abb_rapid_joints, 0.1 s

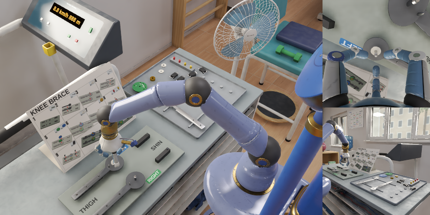R joints -23 45 15 77 -12 60 -51, 535 293 73, 0 0 -100, -1 100 0, 40, tips 0 -28 133, 24 13 132, -25 14 132. Torso joints 538. Base. Camera -87 742 1138, 44 -53 -72, -76 -65 1
MoveAbsJ [-22.7,44.6,14.6,76.6,-11.7,60.0,-51.2], vmax, fine, tool0;
g_MoveTo 40.1;
Set_thumb [0.0,-28.3,132.6];
Set_index [24.0,13.4,132.4];
Set_middle [-24.6,14.0,132.2];
Set_torso [538.2];
Set_base [0.0,0.0,0.0];

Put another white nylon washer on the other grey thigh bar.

MoveAbsJ [-21.9,43.9,14.7,77.5,-11.7,59.8,-51.9], vmax, fine, tool0;
g_MoveTo 39.9;
Set_thumb [0.0,-28.2,132.6];
Set_index [24.0,13.6,132.3];
Set_middle [-23.8,13.3,132.1];
Set_base [0.0,-0.1,0.0];
